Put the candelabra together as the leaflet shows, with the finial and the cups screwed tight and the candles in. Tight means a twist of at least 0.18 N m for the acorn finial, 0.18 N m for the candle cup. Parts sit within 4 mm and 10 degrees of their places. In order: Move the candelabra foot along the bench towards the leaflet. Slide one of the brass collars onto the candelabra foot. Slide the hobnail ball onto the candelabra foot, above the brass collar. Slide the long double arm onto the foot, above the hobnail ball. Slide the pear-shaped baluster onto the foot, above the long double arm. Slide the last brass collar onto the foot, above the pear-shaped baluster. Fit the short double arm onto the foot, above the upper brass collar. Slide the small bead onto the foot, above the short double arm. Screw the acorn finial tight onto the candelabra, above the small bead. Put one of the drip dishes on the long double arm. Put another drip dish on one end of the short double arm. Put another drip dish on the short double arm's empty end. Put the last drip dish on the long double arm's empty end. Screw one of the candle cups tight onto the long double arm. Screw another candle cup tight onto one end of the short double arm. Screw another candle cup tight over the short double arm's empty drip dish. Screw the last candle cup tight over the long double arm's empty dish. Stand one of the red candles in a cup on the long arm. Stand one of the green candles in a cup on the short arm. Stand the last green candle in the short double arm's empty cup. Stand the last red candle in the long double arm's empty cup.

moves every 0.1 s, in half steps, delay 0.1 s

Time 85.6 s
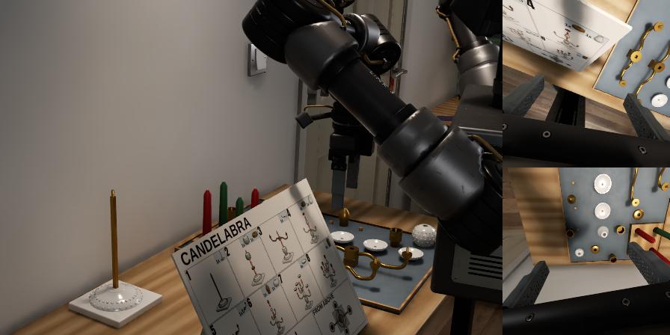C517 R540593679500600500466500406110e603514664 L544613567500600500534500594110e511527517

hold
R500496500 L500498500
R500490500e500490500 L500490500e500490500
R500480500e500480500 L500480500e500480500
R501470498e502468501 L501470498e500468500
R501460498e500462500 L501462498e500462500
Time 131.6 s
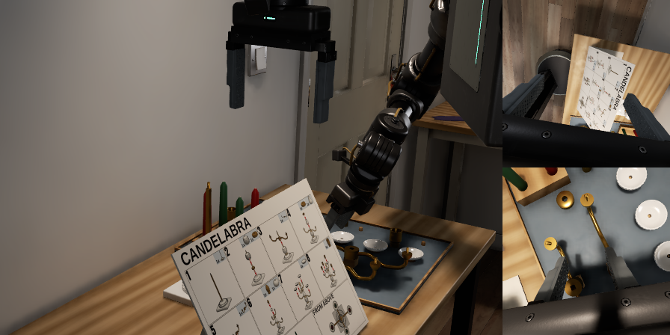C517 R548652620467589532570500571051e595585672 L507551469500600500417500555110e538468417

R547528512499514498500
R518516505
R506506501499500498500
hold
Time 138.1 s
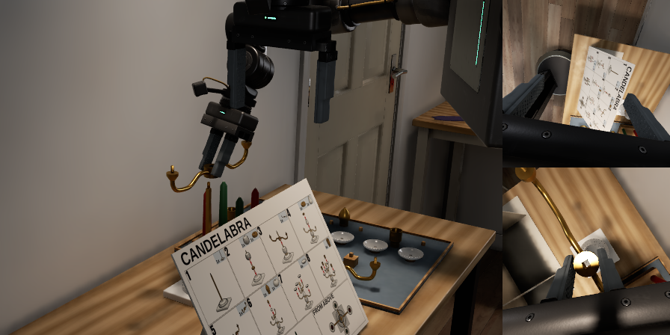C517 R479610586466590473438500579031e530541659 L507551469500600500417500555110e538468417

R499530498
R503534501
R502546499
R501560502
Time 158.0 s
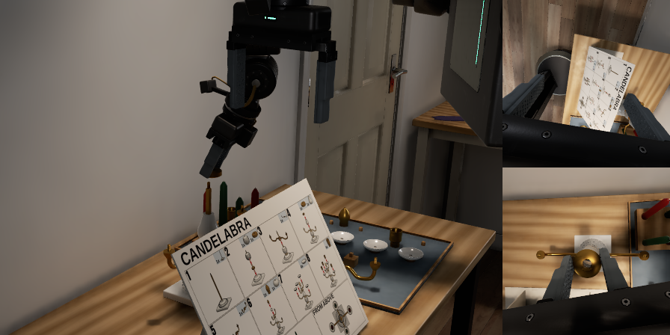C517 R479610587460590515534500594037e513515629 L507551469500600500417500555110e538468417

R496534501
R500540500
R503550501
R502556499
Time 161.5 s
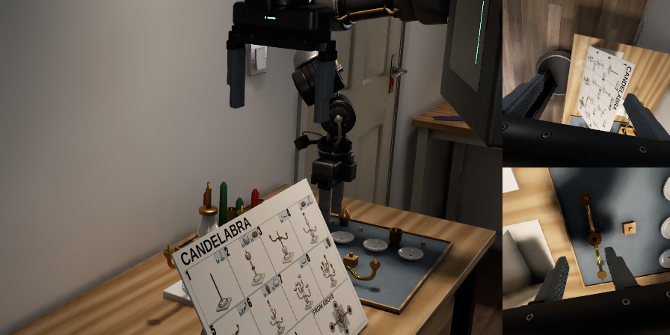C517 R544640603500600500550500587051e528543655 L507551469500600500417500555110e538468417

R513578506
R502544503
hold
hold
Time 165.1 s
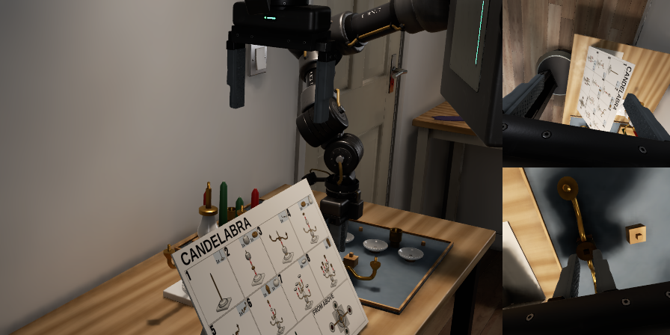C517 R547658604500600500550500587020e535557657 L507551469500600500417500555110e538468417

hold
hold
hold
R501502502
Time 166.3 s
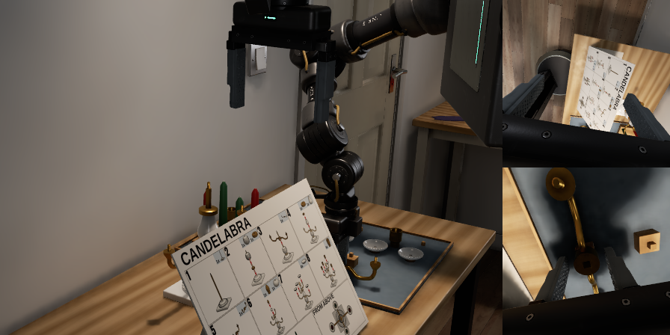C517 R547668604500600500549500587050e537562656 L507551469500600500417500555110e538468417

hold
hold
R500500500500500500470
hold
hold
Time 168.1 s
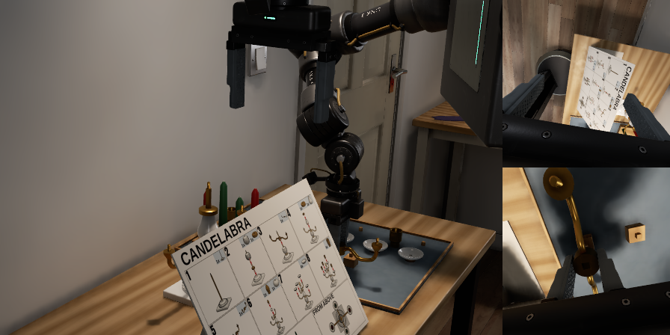C517 R548657604500600500549500587030e535556657 L507551469500600500417501555110e538468417

R485404496e464426493
R471380495e456398488
R448366494502502499500e457376485
R432368492e470372494
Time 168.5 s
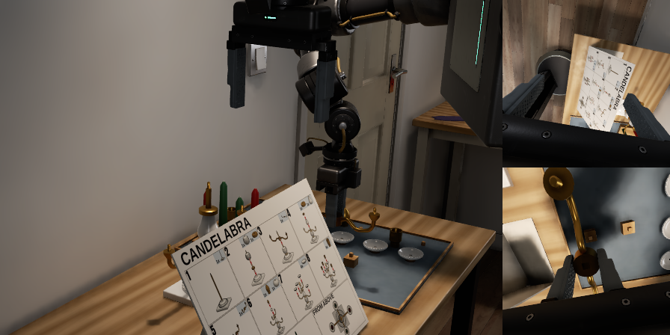C517 R544638603500600499549501587030e529543656 L507551469500600500417500555110e538468417

R411370489502504499500e479372494
R399380488e491382489
R384394481500504500500e494400487
R377412478e491422472
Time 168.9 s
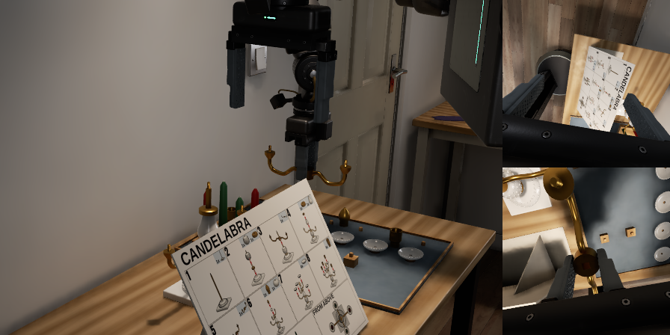C517 R526613601500600500551500586030e525519655 L507551469500600500417500555110e538468417

R364432472e482442459
R360454470501502502500
R371494465
R389522463499502503500
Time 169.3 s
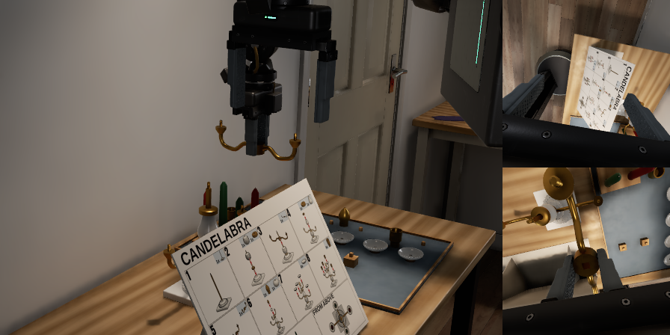C517 R500601596501600500553499585030e522506648 L507551469500600500417500555110e538468417

R425542470
R461542480
R489528491
R501512497
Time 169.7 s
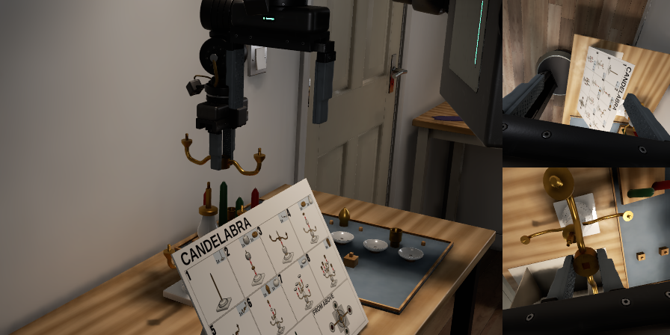C517 R486608590500600500553500585030e516511637 L507551469500600500417501555110e538468417

hold
hold
R500500500
R489502495
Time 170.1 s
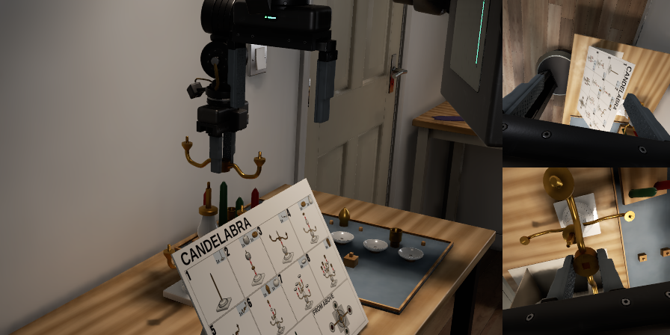C517 R486609590500600500553500585030e515513636 L507551469500600500417500555110e538468417

R473506489
R467512483
R471518485
R482524491
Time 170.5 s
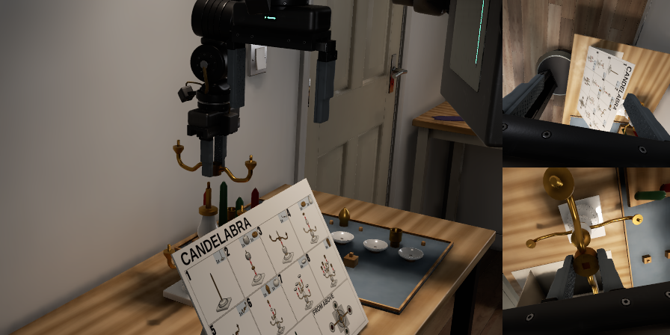C517 R481611588500600500553500585030e514514633 L507551469500600500417500555110e538468417

R492530496
R500534500
R503536501
R503540501
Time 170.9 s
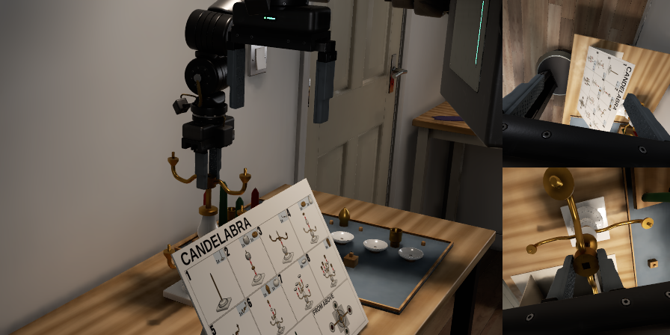C517 R480617587500600500553500585030e513518630 L507551469500600500417500555110e538468417

R499546503e497526492
R499544503
R499534503
R499520503
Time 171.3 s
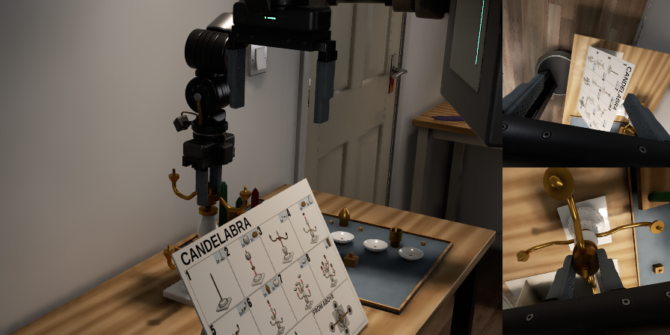C517 R480626587500600500553500585030e512524628 L507551469500600500417500555110e538468417

R499510503
hold
hold
hold
R499502503500500500520
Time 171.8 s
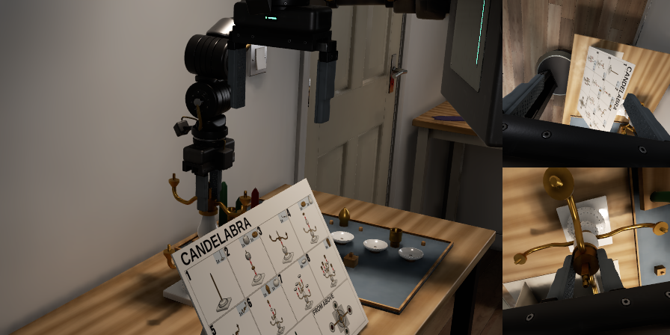C517 R480627587500600500553500585030e512526628 L507551469500600500417500555110e538468417

hold
hold
hold
R496490501
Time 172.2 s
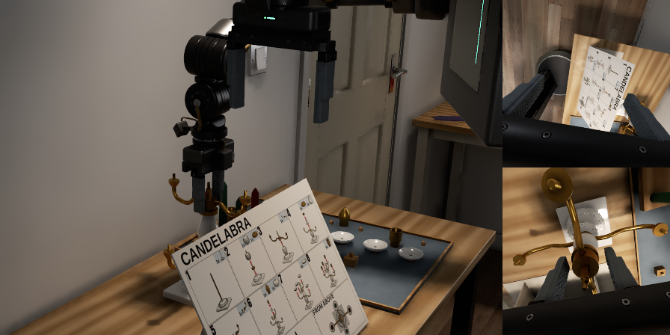C517 R480628587500600500553500585050e512526628 L507551469500600500417501555110e538468417

R484474508
R480464520
R487466535501498502500
R504472560502492503500
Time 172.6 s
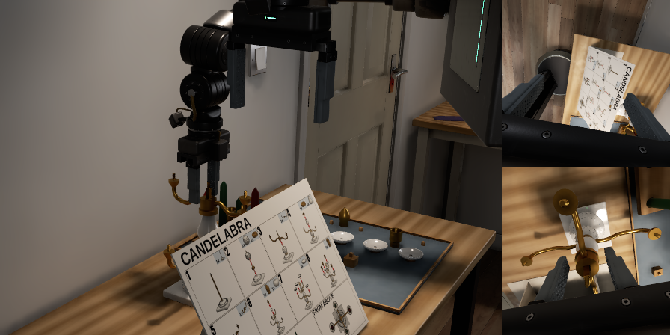C517 R477623590500600500553500585050e512523629 L507551469500600500417500555110e538468417

R518476592503488505500
R530484622506482508505
R538492638505478511500e559472614
R544498646506476513503e572482620
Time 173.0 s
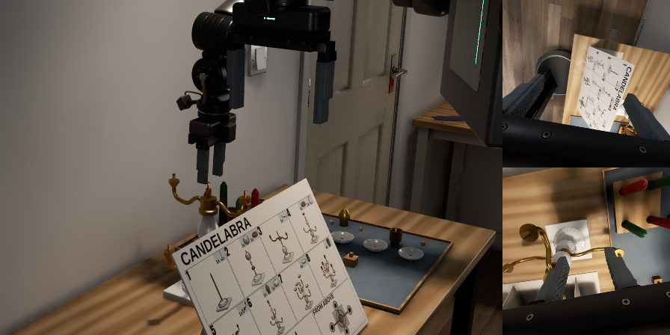C517 R481619609495600503544500590050e518518643 L507551469500600500417500555110e538468417

R546502645506474513500e590502625
R547512644506472513500
R547520639504470514500e616532617
R545526640504470517500
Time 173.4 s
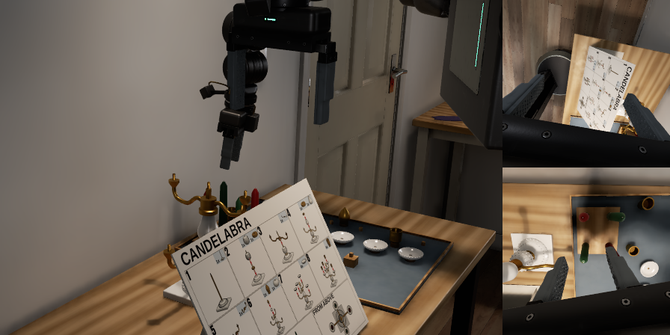C517 R490620637485599504527500596053e535518667 L507551469500600500417500555110e538468417

R549540643504470517504
R546546638502470518500
R543550630501470519500e621540559
R542556625501470519497
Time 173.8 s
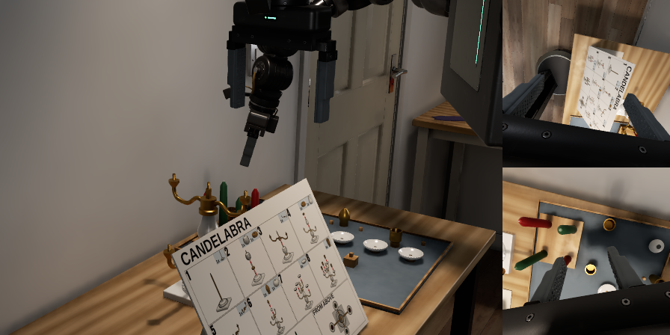C517 R499628665473596502507500600057e559524686 L507551469500600500417500555110e538468417

R540562622499470517500
R537568617498472516500
R537580614498474516500
R533588600499478513500
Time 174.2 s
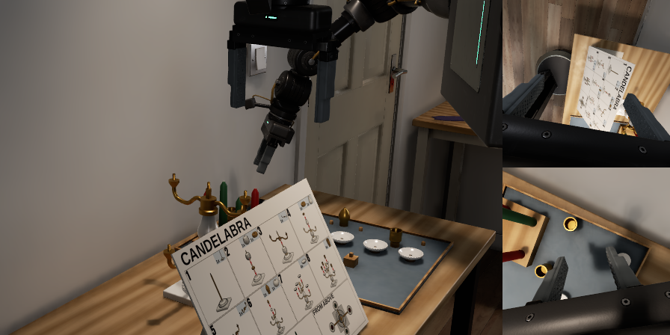C517 R507641689463593495487501599054e576531692 L507551469500600500417500555110e538468417

R528594582498482511500
R516584554498488508500
R510566527
R503540505
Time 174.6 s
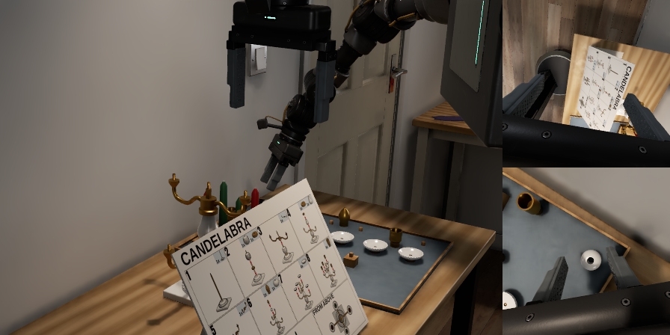C517 R512658705458590489476500597054e575543690 L507551469500600500417500555110e538468417

R501518497
hold
hold
hold
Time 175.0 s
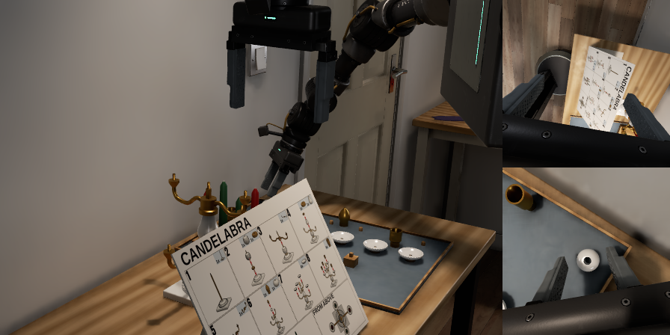C517 R513661705458590489476500597054e573548688 L507551469500600500417500555110e538468417

hold
hold
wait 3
R499516498
R501532497
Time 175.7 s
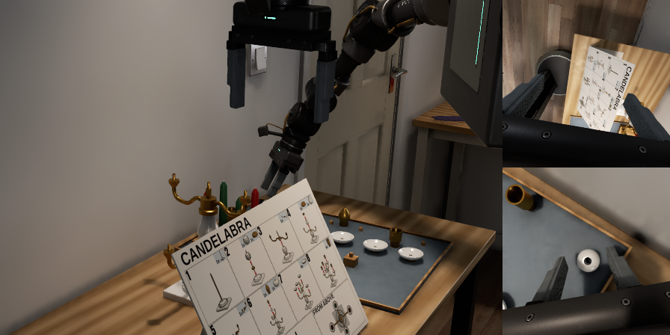C517 R512662705458590490476500597054e573548688 L507551469500600500417500555110e538468417

R503540498
R502534499
R502528499
R502524499
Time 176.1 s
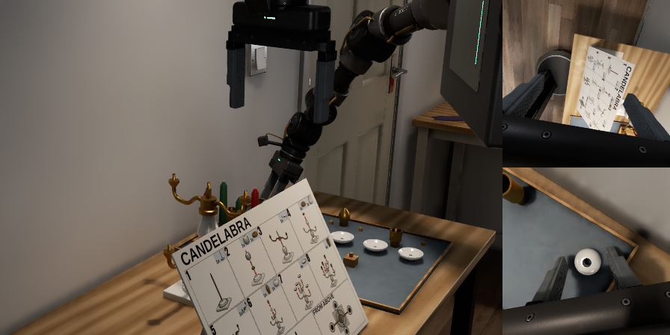C517 R512669705458590489476501597054e571554685 L507551469500600500417500555110e538468417

R502516499
hold
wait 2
R499500503500500500471
hold
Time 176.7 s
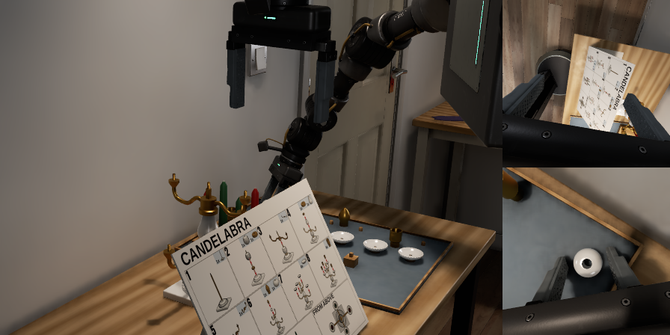C517 R513672704458590489476500597054e570558683 L507551469500600500417500555110e538468417

R500500500
hold
hold
hold
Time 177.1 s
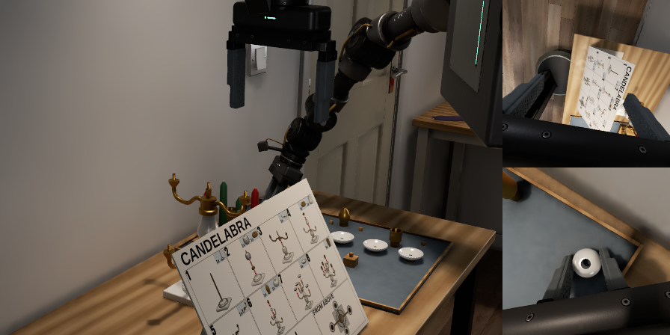C517 R513672705458590489476500597036e570558683 L507551469500600500417500555110e538468417

R500490500
R501472497
R502456499
R500446500
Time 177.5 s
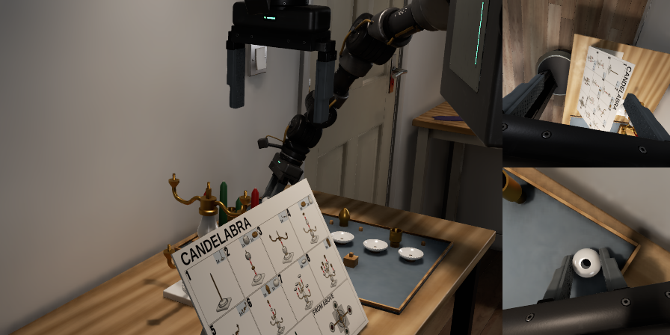C517 R513668704458590490476500597036e571556684 L507551469500600500417501555110e538468417

R500454500
hold
R500494500500498500500
R500500500
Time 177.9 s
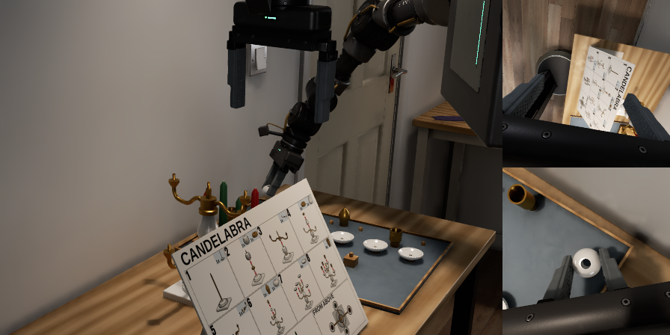C517 R513661704458590490476500597036e574548688 L507551469500600500417500555110e538468417

hold
R501496497
R502484484
R503470465
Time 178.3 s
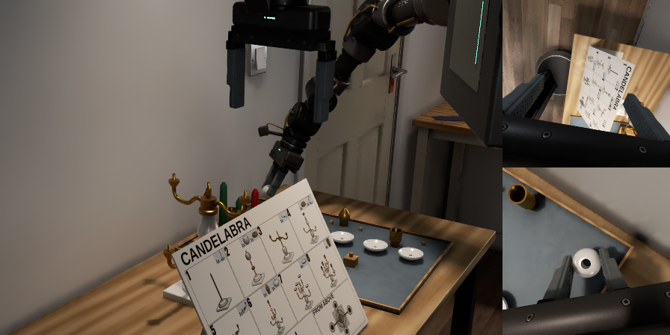C517 R513661704458590489476500597036e574547688 L507551469500600500417501555110e538468417

R505454435
R504442408
R501438389
R495440381
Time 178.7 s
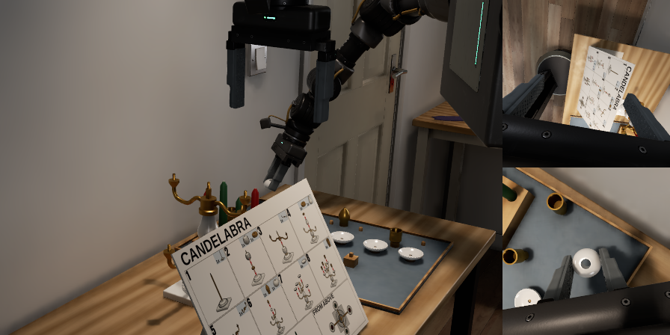C517 R513652690458590490476499597036e579539692 L507551469500600499417501555110e538468417

R490440377
R486438375
R479440375
R474440373e453490488
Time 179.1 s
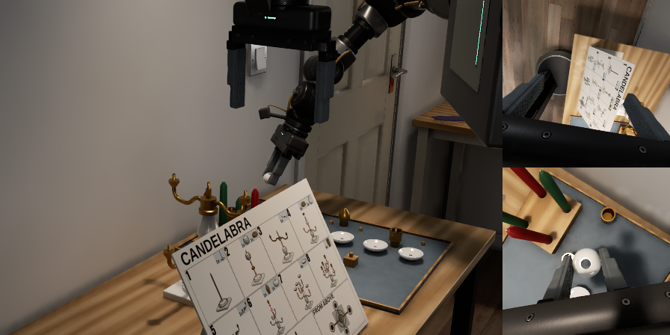C517 R512639666458590490476500597036e582533693 L507551469500600500417501555110e538468417

R468440372e436488483
R467440373e421488475
R464442373e406490464
R459444376e393484454
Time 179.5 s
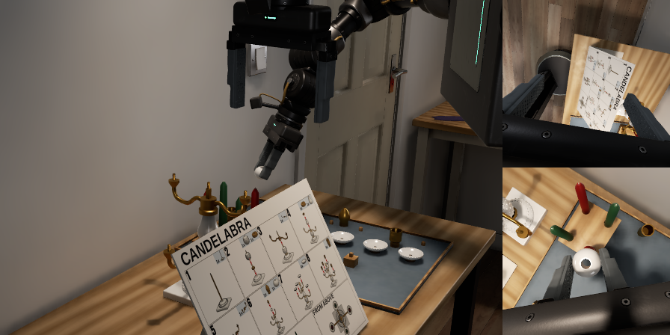C517 R505627640458590489476500597036e571531690 L507551469500600499417501555110e538468417

R454444380
R451444379
R447446379
R446450382
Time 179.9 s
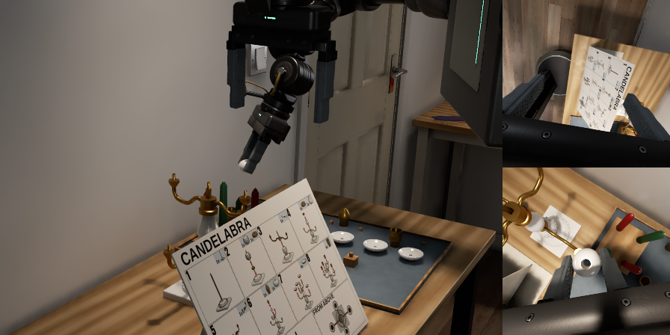C517 R496616616458590489475500597036e549528679 L507551469500600499417501555110e538468417

R446456389e398462400
R451464405
R462476432
R473488456
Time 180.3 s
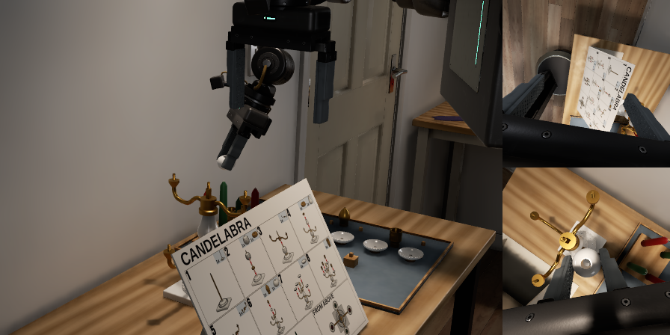C517 R486608595458590489476500597036e529521660 L507551469500600500417500555110e538468417

R487496480
R496500493
hold
hold
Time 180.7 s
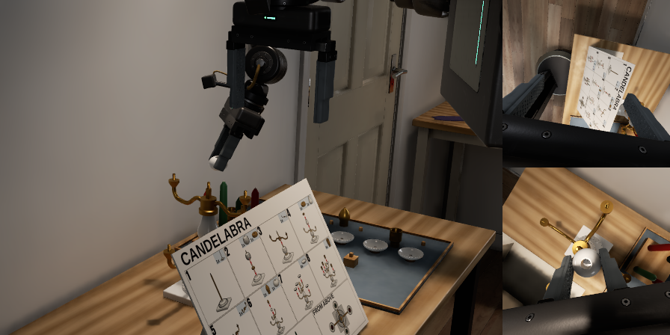C517 R483607591458590489476500597036e524520654 L507551469500600500417500555110e538468417

hold
hold
R488504486
R475508473
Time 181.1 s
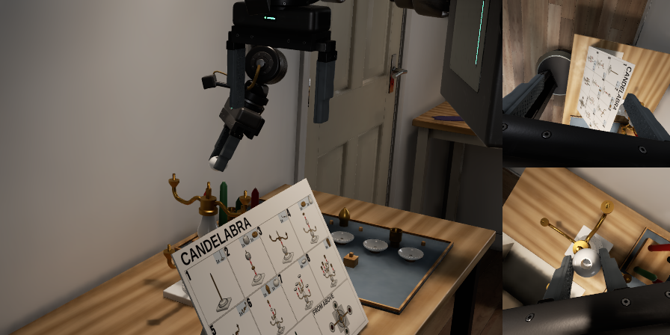C517 R483607591458590489476500597036e524520654 L507551469500600500417500555110e538468417

R474516472
R482524481
R493530493
R499532498
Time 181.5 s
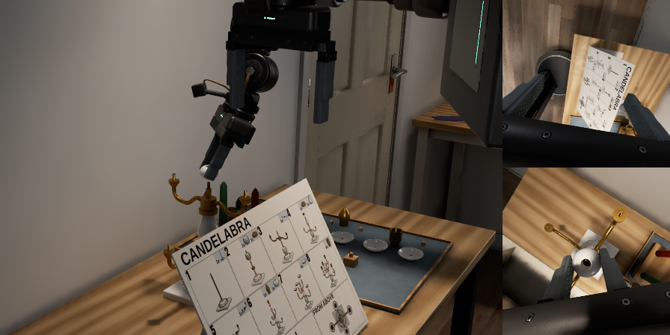C517 R478611586458590490476500597036e521523649 L507551469500600500417500555110e538468417

R503536501
R503536501
R502530499
R502522499
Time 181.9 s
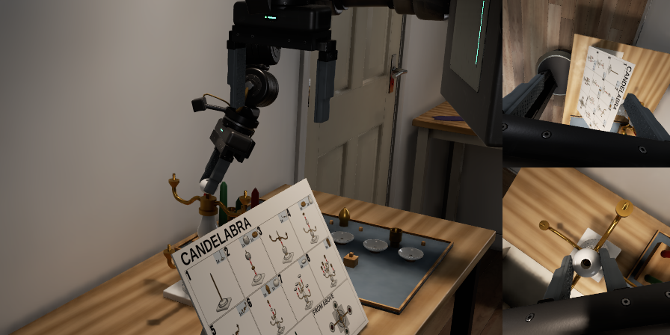C517 R479618586458590489475500597036e521528648 L507551469500600500417500555110e538468417

R502512499
hold
R502500499
hold
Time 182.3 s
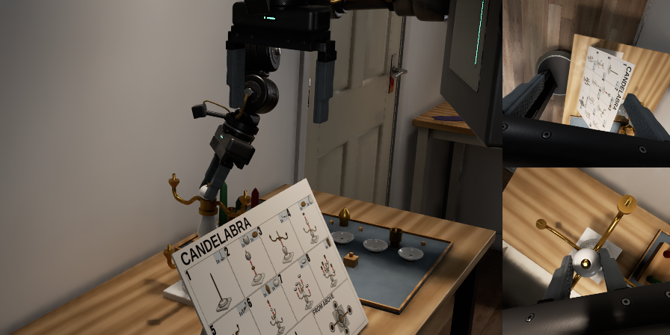C517 R479621586458590489476500597036e521531648 L507551469500600500417500555110e538468417

hold
R502500499500500500518
hold
hold
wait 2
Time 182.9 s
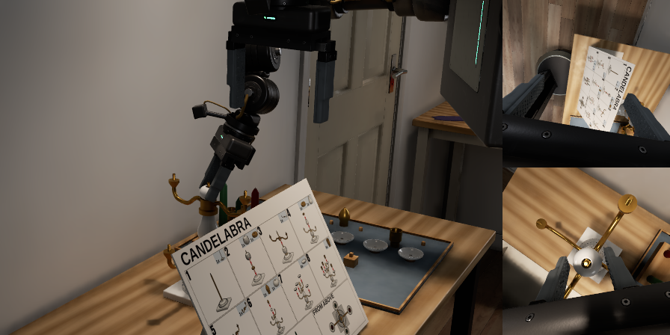C517 R479621586458590489476500597054e521531648 L507551469500600500417500555110e538468417

hold
R509494503
R526482507
R540478517
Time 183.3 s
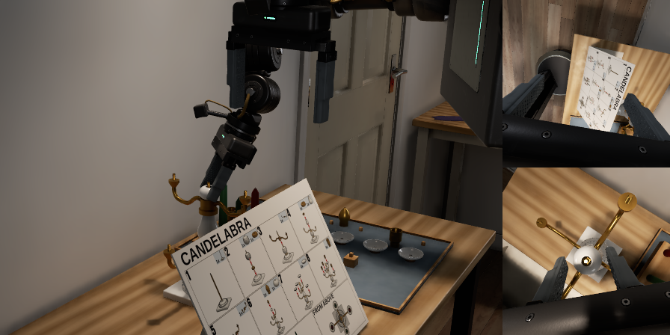C517 R480620586458590489476500597054e521530648 L507551469500600500417501555110e538468417

R545486525501500497500e514480524
R555506547503496491500
R571522571504494485500
R586534594506492479496
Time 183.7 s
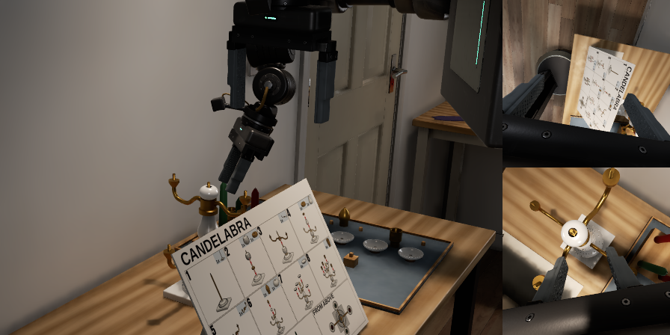C517 R490619593461592490474499597054e524527654 L507551469500600500417500555110e538468417

R596542609507488474500
R598544615508486473493
R597546613510486472500
R596548612512488471500e565504555
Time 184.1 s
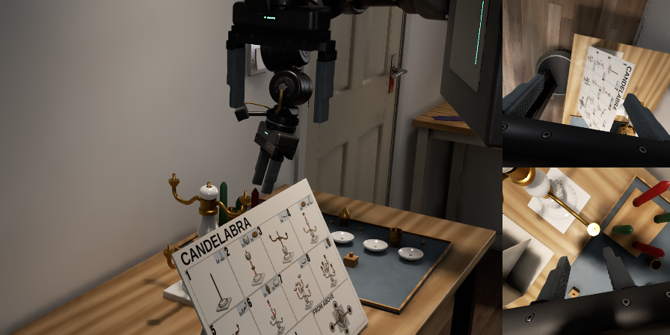C517 R509627615478597492466500594047e538529670 L507551469500600500417500555110e538468417

R593550611512488471500e564506549
R591550612511490476500e570508547
R591550615507492481500e579510546
R589548616506494487500e595516550
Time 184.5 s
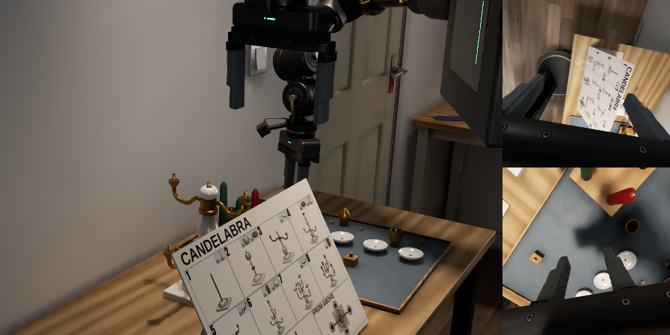C517 R527637637496600498459500591047e552531681 L507551469500600500417501555110e538468417

R590550618e616520552
R587548613e619514546
R586550611e611502537
R584550605e596502525
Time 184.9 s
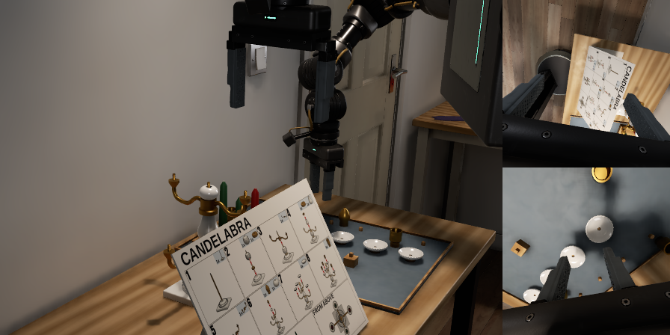C517 R545647660500600500457500590047e573534691 L507551469500600500417500555110e538468417

R575548594e575506515
R561542577
R539534551
R523522528
